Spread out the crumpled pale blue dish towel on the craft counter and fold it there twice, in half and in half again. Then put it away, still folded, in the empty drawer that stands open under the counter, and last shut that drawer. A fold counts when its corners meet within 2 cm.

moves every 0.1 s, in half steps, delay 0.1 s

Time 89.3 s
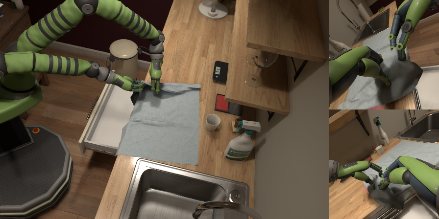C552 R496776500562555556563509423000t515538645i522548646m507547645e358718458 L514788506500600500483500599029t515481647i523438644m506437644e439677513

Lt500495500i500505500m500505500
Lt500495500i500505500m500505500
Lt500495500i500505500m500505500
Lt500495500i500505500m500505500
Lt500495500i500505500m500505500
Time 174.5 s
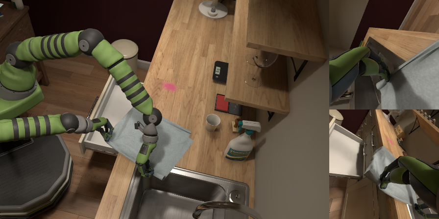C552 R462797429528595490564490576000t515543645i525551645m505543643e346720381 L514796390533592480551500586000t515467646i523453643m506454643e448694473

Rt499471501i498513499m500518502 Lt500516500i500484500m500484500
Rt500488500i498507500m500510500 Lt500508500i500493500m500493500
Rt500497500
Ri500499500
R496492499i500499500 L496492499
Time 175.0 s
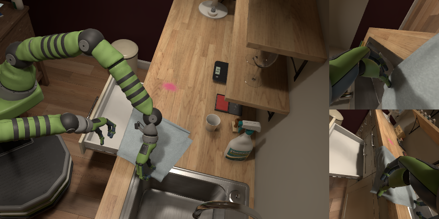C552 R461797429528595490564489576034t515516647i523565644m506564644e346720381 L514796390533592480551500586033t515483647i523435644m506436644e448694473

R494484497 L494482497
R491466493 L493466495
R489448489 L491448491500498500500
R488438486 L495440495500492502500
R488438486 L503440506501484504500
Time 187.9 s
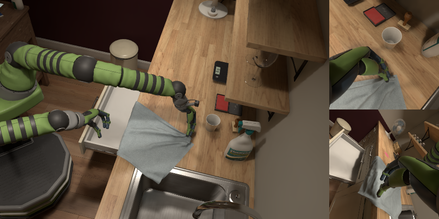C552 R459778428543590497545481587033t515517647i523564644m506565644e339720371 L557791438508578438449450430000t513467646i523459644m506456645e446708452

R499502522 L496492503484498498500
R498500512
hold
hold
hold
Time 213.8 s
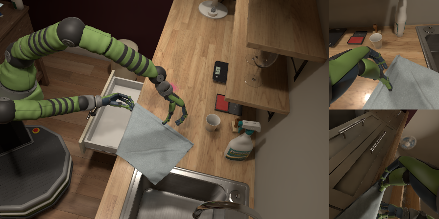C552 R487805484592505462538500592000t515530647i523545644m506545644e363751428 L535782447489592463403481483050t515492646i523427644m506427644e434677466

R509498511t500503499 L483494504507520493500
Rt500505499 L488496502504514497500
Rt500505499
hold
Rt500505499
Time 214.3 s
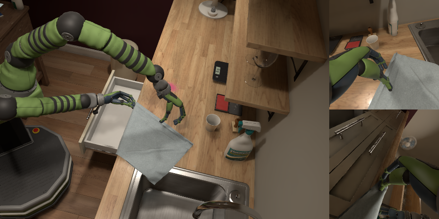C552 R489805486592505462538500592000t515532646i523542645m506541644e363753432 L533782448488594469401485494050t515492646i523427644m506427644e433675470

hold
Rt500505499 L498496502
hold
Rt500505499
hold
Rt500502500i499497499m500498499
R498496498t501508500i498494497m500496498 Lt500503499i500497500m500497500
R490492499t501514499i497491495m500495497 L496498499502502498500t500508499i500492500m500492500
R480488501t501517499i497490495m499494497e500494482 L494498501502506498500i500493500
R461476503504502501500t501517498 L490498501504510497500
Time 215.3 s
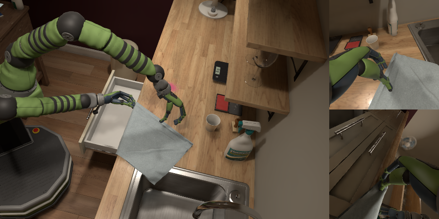C552 R489805486592505462538500592000t515533646i523541644m507541644e363752432 L533782448488594469401485495055t515494646i523424644m506423644e433675470

R447466501510504501500t501516499i497492496m499495497 L488498502505516495500
R442452495518510504500t501504500i499502498m500506499 L487498504507518495500
R448440483528514506500t501482501i501523501m501521501 L485500504507520493500
R455432474535518509500t501469500i501536501m500532501 L485500504507522493500
R462426467541522509500t500467499i500528501m500533500e495466445 L485500504507522493500
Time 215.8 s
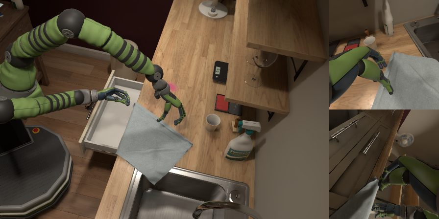C552 R480799486591510459542493591000t515533646i524546644m506548644e363746424 L531782449488596474401488503066t515500645i523420644m506419644e433673472

R466424463543524510500t500480498i498521499 L485500504507522495500
R469426462545524512500 L485500504507522495500
R475434456545524512500 L483500504507522495500
R482446455545524512500 L483500504507522493500
R490460450545524510500e493500463 L483500504507522493500
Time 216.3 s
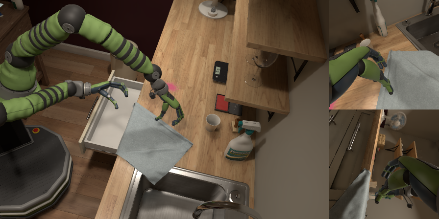C552 R474787478583529452556472578064t515501645i523581644m506581644e361739413 L529783450488597480402492518066t515500645i523420644m506419644e433672477

R499472447545524510500e491508462 L485500504507522493500
R503478446545524510500e491516462 L485500504507522493500
R505480444545524512500e490514466 L483500504509522493500
R505482444545524512500e490516466 L483500504509522495500
R505484442545522512500 L483500504509522495500
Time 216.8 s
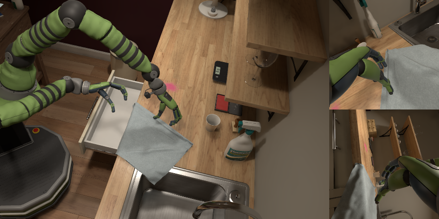C552 R473782468572550452569456557065t515501645i523581644m506581644e359739405 L526784451490599487405495532066t515500645i523420644m506419644e433671482

R505484442545522510500 L485500504507522495500
R506484440545524510500 L485500504507522493500
R505484442545524510500 L483500504507522493500
R506484440547524512500e488518470 L483500504507522493500
R506486440545524512500 L483500504507522495500e502496512
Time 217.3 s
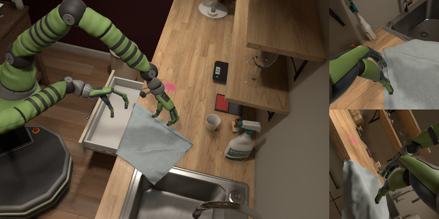C552 R474780457560569460580448530065t515501645i523581644m506581644e357741398 L524784452493600493411497545066t515500645i523420644m506419644e432670485

R506486440545524512500 L483500504507522495500
R508488441545524510500 L483502504507522495500
R508488439545524510500 L483500506507522495500
R512490439545522510500 L485500506507518495500
R516496438545522510500 L488500502504514497500
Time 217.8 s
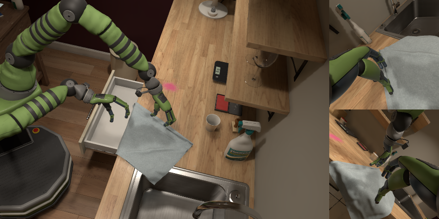C552 R475779446549583475586449501065t515501645i523581644m506581644e355745393 L522785453496600499418497558066t515500645i523420644m506419644e432669488

R524502437545522510500e495520491 L492500503502508496500
R528506437545524512500 L496498501
R531508435547524512500e500502500
R530508437547524512500e502490502 L498496500500502500500
R529510435545524510500e502494502
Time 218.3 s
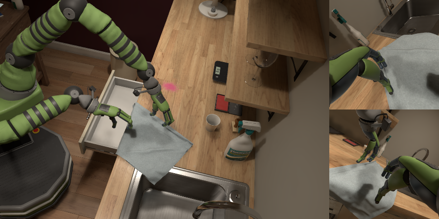C552 R479780435540592495588460473065t515501645i523581644m506581644e354747391 L520786453498600501422498563066t515500645i523420644m506419644e432669490

R529508435545524510500e505504509
R529510435545524510500
R528512437545524510500
R528512439543522510500
R526510443541520509500
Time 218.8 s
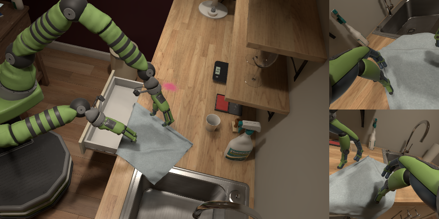C552 R485783424534592518584479449065t515501645i523581644m506581644e354747392 L521785453498600501423498563066t515500645i523420644m506419644e432669490

R520508452533518508500
R515506466526514505500
R507502481
hold
hold
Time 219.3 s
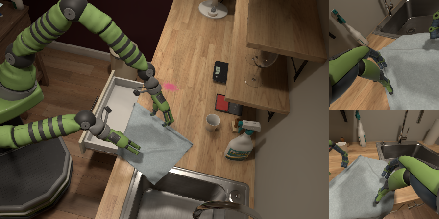C552 R489785416532588534578496437065t515501645i523581644m506581644e356747396 L521785453498600501423498563066t515500645i523420644m506419644e432669490

hold
hold
R496508499t500502500i500499500m500499500 L498506502
R496520499498500502500t500508501i500494499m500497499 L498518504
R496538499495500505500t500502501i500498500m500499500 L499536504
R496550499493500507500t500509502i500493499m500496499 L499548504500498498500
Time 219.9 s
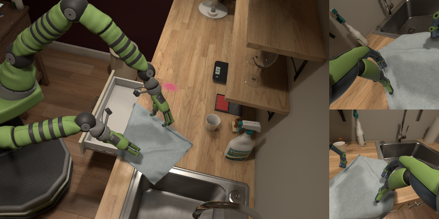C552 R489786415532588534578497437058t515505646i523578643m506579643e356747396 L521787454498600501423498563066t515500645i523420644m506419644e433669490

R496556501t500497499i500501500m500499500 L500552502
R494552501495500505500t500497499i500501500 L500550502
R494540499m500501501 L500538502
R494528499 L498528502500500500500
hold
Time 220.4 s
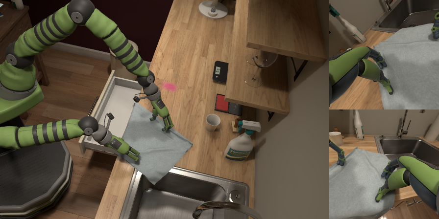C552 R489796415528591532578498437059t515504645i523578643m506578644e357750399 L521797454499600501422498563066t515500645i523420644m506419644e438674493

hold
hold
Rt499503500i500498500m500498500 Lt500497500i500503500m500503500
Rt499505500i500496500m500495500 L498504502502500502500t500495500i500505500m500505500
Ri500496500
Rt499505500i500496500 Lt500495500i500505500m500505500
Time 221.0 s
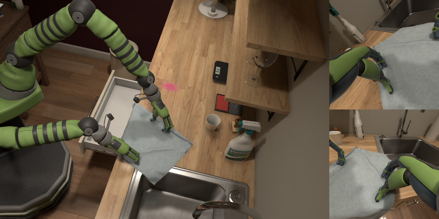C552 R489797415529591531578497437056t516505646i523576643m507577643e357751399 L521797454499600501422498563062t515498645i523422643m506421643e439675493

Rt499505500i500496500m499496500 L496504499502500502500t500495500i500505500m500505500
Rt499505500i500496500 Lt500495500m500505500
Rt499505500i500496500m499496500 L496504499504500502500t500495500i500504500m500505500
Rt499505500i500496500m500496501 Lt500495500i500504500m500505500
Rt499505500i500496500 Lt500495500i500504500m500504500
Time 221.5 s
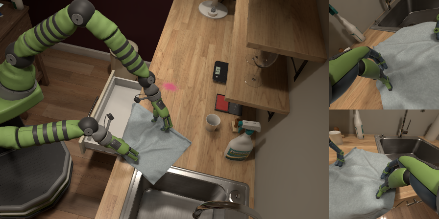C552 R489797415528591532578497437043t516513646i523570643m506572643e357751399 L521797454497600502422497563047t515490646i523428643m506428643e438675491

Rt499505500i500496500m500497501 L496504501502500502500t500495500i500504500m500505500
Rt499505500i500496500m500496501 Lt500495500i500504500m500504500
Rt499505500i500496501m500496501 L498504500502500502500t500495500m500504500
Rt499505500i500496501m500496501 L498504500502500502500t500495500i500503500m500504500
R496506501500500500500t499505500i500495500m500496501 L498504500502500502500t500495500i500503501m500504500
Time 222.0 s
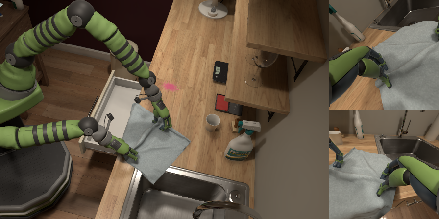C552 R489797415529591531578497437030t516520647i523564644m507566643e357751399 L521797454496600504422495563035t515484646i523434643m506435643e438675489

R496506501498500498500t499505500i500494500m499496501 L498504500502500502500t500495500i500503501m500504500
Rt499505500i500494500m499495501e500514500 L498504500502500502500t500495500i500503501m500504500
Rt499505500i500495500m499495501 L496504499502500502500t500495500i500504500m500504500
Rt499505499i500494499m500495500 Lt500495500i500504500m500504500
Ri500494499m500495500 L496504501t500495500i500504501m500504501
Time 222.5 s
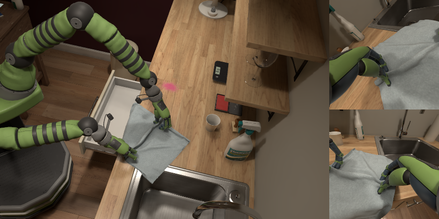C552 R489797415530590531578496437017t516525647i523556644m506560643e356752398 L522797454495600505422493562023t515479647i523440643m506441643e438676487

Rt499505500i500495500m500495501 Lt500495500i500504501m500504501
Rt499505499i500495500 Lt500495500i500504500m500505500
Rt499505499i500495500m500496500 Lt500495500i500505500m500506500
Ri500495500m500496501 Lt500495500i500505500m500506500
Rt500501500i500494500m500496501 Lt500495500m500505500
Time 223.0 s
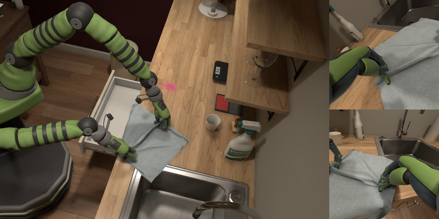C552 R489797415530590530578496437004t515532646i523549644m506553643e356752398 L522797454494600505422492562012t515475646i523447643m506448644e438676486

Ri499497499m500501501 Lt500495499i500505500m500506499
Rt501513499i497491496m500497499 Lt500495500i500505500m500506500
Rt502526497i496486492m499494497 Lt501500500i500505500m500506500
Rt503535494i495481489m499491496 Lt500501500i500505500
Li500506500m500501499
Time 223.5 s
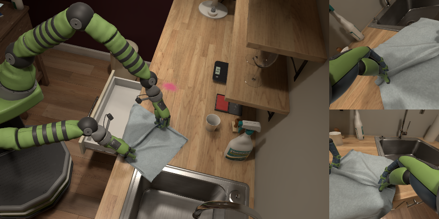C552 R489797415530590530578496437002t515533646i524547645m506552643e356752398 L522797454494600505422492562003t515472646i523454644m507455645e438676486

Ri493482490 Lt500495500i499502498m499502498
Rt504534494i491484492m500490496 Lt501482499i497508495m499506496
Lt502470497i495513492m499510495
Ri493482491 L496504501t503465496i495517491m499511494
hold
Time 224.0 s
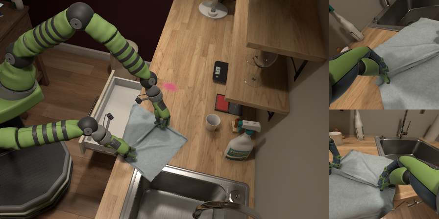C552 R489797415530590531578496437000t512535646i525545644m506552643e356752398 L521797454494600505422492562001t514472646i523456644m506457644e438676486

Li496517490
Ri497480489 Li497518490m500511494
Rt507533494
Lt502467495i492516491m500511494
Li495518490
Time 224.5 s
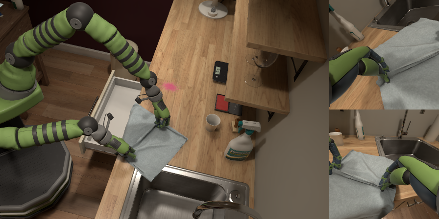C552 R489797416530590531578496437000t509536645i519547644m506552644e356752399 L521797454494600505422492562000t514470647i523455644m505458644e438676486

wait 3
R496504498 L498502502
R496502498 L498500502
L498498502
R494500497
R494492499 L497490506
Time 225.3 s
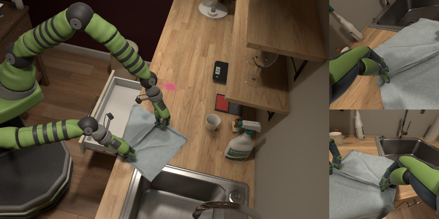C552 R489796416530590531578496437000t509536645i519547644m506552644e357752399 L521797454494600505422492563000t514470647i523456644m504458644e438675486

R494480501i499479489 L499478508500500500500
R495460505 L500458512
R496440512500502498500 L502438516
R496422518502506496500 L505418521500504498500
R495412526507510495500 L511406524501508494500
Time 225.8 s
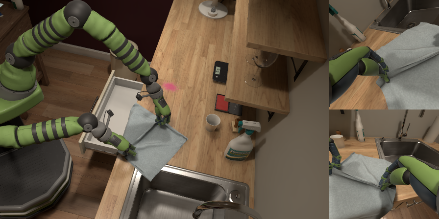C552 R489791417530590531577496437000t510536646i521547644m506552644e357749398 L522791455494600505422492563000t514470647i523455644m504458644e436673486

R495400536513518492500 L519396525501516490500
R494396544520526488500e503466504 L527390526500522486500e475472521
R495396554524532487500e505472509 L533390526500528484500e480478528
R496400562526534485500 L537392525500532482500
R497408570528536484500 L540400521501538478500
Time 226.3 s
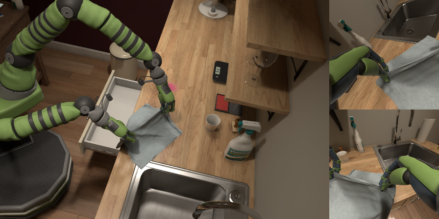C552 R490772425540585535567499426000t510536646i521546644m507552644e357742398 L527772459502600505430497572000t514470647i523455644m504458644e430667490

R496416576529538482500t507530494i498481490m499490495 L542408520501542476500
R498424580529538482500t507522497i499485493m499492497 L542418518499544474500
R497434584529538482500t507515499i501489495m500495498 L540426517499546474500
R499446585528536484500t509518498i503487494m500494497 L536438515500546472500
R499460587526534485500t506515498i499490495m500495497e520494567 L531452512500546472500
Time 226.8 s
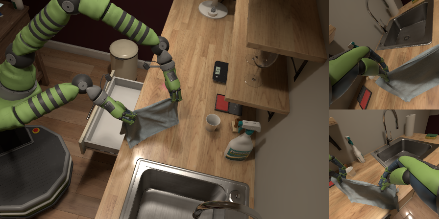C552 R491756440559572537547507412000t511535646i523546644m506552644e359738403 L536756462519598503453507588000t514470647i523455644m504458644e429666497

R501476585524532485500 L523470507500546472500
R501490585522532487500t504515499m500494498 L517484506498546471500
R501496583522530487500 L513492506497546473500
R501498583522530487500 L511496506499546474500
R502500581522528487500m499494497 L511496506499544474500
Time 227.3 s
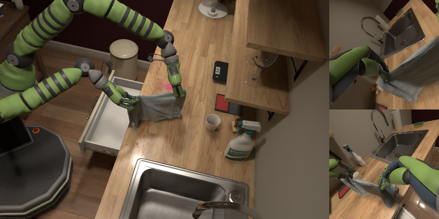C552 R493752456573560534528519406000t511536645i524546644m507552644e362737415 L542751463536593493484513598000t514470647i523455644m504458644e432668502

R502500577520526486500 L510498503499542476500
R500498563516522488500 L510496503499534480500
R498498548511516491500 L506498503500526484500
R496498528507510495500t505518498i496488495m500493497
Rt505522497i495486493m500492496 L500498500
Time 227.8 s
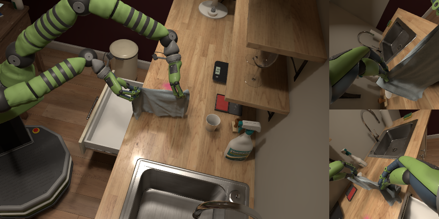C552 R495752468582550528515528405000t512536646i524546644m506552644e363737429 L544751463546587483511514599000t514469647i523455644m504458644e436672505

Rt505525496i495484492m500491495
Rt505528495i495482491m499490495
R494498501500500500500t505531494i494480489m499489494
Rt505533493i492480489m499488494
Ri491483491m499487494
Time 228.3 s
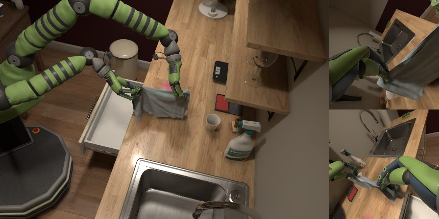C552 R495752469583549527514529405000t512538645i527543644m506553644e363736432 L545751463547587482513513598000t514469647i523455644m504458644e436672505

hold
Ri492482490
Rm500486494
hold
Ri495480489
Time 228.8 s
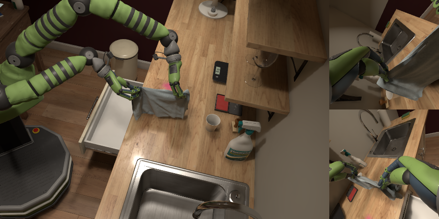C552 R495752469583549527514529405000t509538645i522544644m505553645e363736432 L545751463547587482513513598000t514469647i523455644m504458644e436672505

Ri495480489
hold
hold
Rt507532493
Ri492482490
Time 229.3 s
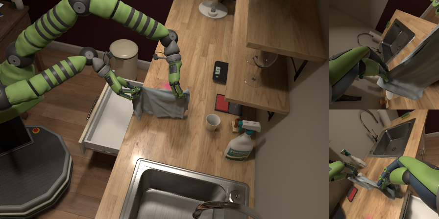C552 R495752469583549527514529405000t511538645i525543644m506554645e363736432 L545751463547587482513513598000t514469647i523455644m504458644e436672505

Rt506533493m499485493
hold
hold
hold
hold
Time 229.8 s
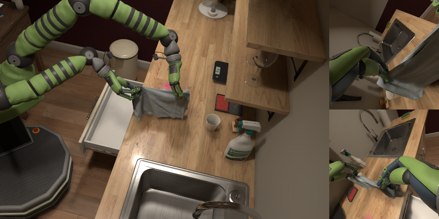C552 R495752469583549527513529405000t511539645i525543644m506554645e363736432 L545751463547587482513513598000t514469647i523455644m504458644e436672505

hold
hold
hold
hold
hold
